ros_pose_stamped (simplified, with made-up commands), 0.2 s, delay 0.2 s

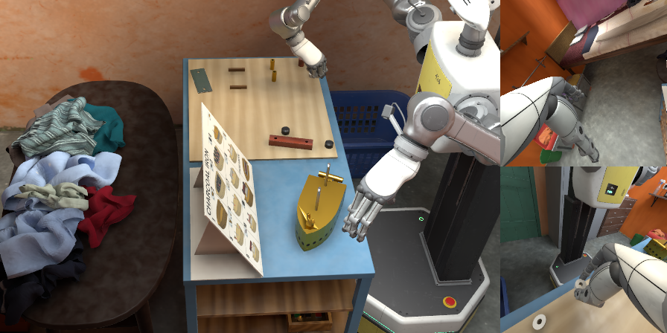R 378 -353 92, -26 -21 -94, -59 81 -2, 9, tips 15 32 134, 17 66 136, 7 48 74, -11 44 65. L 460 602 468, 0 0 -100, -77 -64 0, 104, tips 9 10 133, 25 -112 135, 7 -113 135, -11 -113 131. Base. Camera 797 1433 1446, -8 -70 -71, -100 8 3
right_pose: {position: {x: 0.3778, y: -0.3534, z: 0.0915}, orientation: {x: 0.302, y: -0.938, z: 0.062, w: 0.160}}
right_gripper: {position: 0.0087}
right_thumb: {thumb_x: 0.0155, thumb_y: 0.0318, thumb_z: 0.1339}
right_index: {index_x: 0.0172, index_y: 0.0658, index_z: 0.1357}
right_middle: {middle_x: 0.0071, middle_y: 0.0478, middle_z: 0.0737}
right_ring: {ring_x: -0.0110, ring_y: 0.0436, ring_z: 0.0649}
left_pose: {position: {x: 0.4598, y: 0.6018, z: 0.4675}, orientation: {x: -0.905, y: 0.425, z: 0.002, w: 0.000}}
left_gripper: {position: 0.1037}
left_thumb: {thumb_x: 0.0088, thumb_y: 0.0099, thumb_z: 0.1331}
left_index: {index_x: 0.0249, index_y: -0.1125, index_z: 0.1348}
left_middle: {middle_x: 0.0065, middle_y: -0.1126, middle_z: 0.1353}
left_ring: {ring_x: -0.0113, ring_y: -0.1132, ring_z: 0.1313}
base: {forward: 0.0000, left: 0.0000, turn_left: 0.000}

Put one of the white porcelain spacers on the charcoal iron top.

right_pose: {position: {x: 0.3860, y: -0.2774, z: 0.1560}, orientation: {x: 0.299, y: -0.939, z: 0.058, w: 0.160}}
right_gripper: {position: 0.0000}
right_thumb: {thumb_x: 0.0170, thumb_y: 0.0496, thumb_z: 0.1284}
right_index: {index_x: 0.0197, index_y: 0.0485, index_z: 0.1292}
right_middle: {middle_x: 0.0071, middle_y: 0.0479, middle_z: 0.0688}
right_ring: {ring_x: -0.0111, ring_y: 0.0453, ring_z: 0.0609}
left_pose: {position: {x: 0.4602, y: 0.6023, z: 0.4670}, orientation: {x: -0.905, y: 0.425, z: 0.002, w: 0.000}}
base: {forward: 0.0000, left: -0.0001, turn_left: 0.000}
